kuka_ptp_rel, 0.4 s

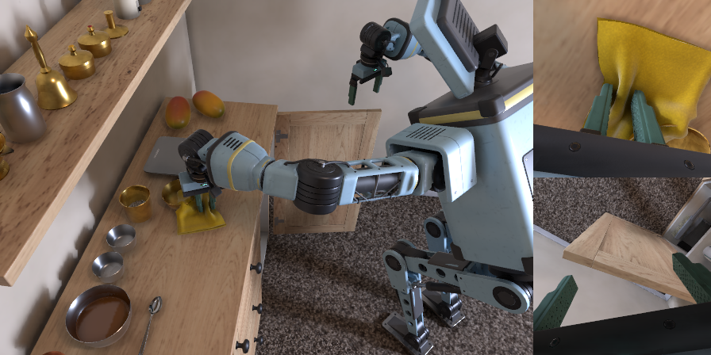R joints 129 5 -71 87 -90 109 -98, 497 32 880, 0 0 -100, 0 100 0, 110. L joints 12 107 13 67 109 -84 -39, 448 693 820, 0 0 -100, 35 94 0, 23. Torso joints 230. Camera -258 1027 1687, 56 -43 -71, -61 -79 0

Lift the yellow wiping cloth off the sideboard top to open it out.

L: PTP_REL {A1 -1.53, A2 0.51, A3 0.62, A4 -1.30, A5 0.84, A6 0.32, A7 -0.93}
L: GRIP(15.2)
